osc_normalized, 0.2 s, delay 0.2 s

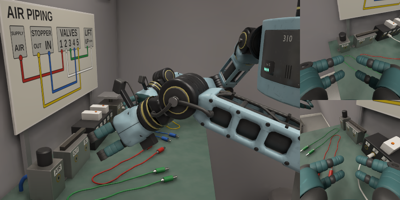R 527 -164 95, 60 62 -51, 72 -69 1, 22, tips 19 -19 109, 19 19 109, -19 19 109, -19 -19 109. L 599 171 152, 65 -50 -57, -61 -79 1, 22, tips 19 19 109, 19 -19 109, -19 -19 109, -19 19 109. Base. Camera 561 695 380, -11 -96 -25, -99 11 0

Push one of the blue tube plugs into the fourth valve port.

[-0.094, -0.016, -0.013, 0.024, -0.007, 0.324, 0.61, 0.000, 0.000, 0.000, 0.000, 0.000, 0.000, 0.000, 0.000, 0.000, 0.000, 0.000, 0.000, 0.000, 0.000, 0.000, 0.000, 0.000, 0.000, 0.61, 0.000, 0.000, 0.000, 0.000, 0.000, 0.000, 0.000, 0.000, 0.000, 0.000, 0.000, 0.000, 0.000, 0.000, 0.000]
